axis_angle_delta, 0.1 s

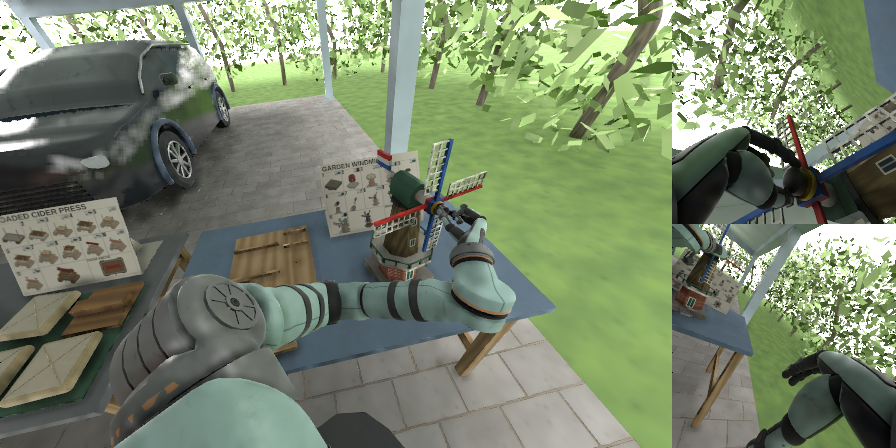R 331 -439 241, 21 35 -91, 87 35 34, 75, tips 13 -4 105, 18 83 105, 4 83 105. L 523 206 355, 33 94 -1, -91 32 -26, 3, tips -1 -28 104, 25 -50 106, 6 -37 58. Base. Head 48 36. Camera 111 63 667, 47 60 -65, 74 -67 -9

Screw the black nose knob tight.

right position: 0.0 0.0 0.0; rotation: -0.92 -0.38 0.03 0.1; gripper: 7.5; thumb: 0.0 0.0 0.0; index: 0.0 -0.1 0.0; middle: 0.0 0.0 0.0
left position: 0.0 0.0 0.0; gripper: 0.7; thumb: -0.2 0.4 0.0; index: 0.2 -0.3 -0.1; middle: 0.0 0.0 0.0
base: 0.0 0.0 0.0
head: -0.1 0.0
